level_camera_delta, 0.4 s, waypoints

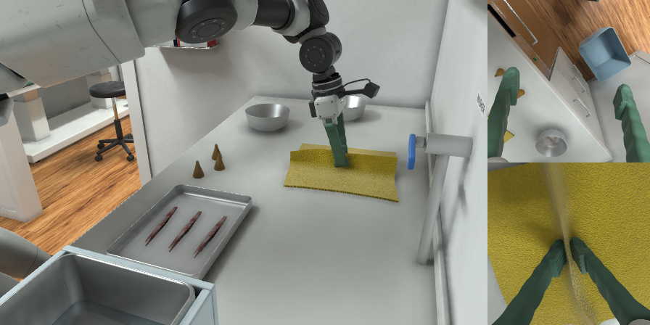R 214 397 816, 23 97 -9, -38 1 -93, 5. L -320 132 947, 0 100 0, -40 0 92, 124. Camera 1318, -1 44 90, 100 3 0

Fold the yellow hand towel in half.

R511456525509500497495 L500500500
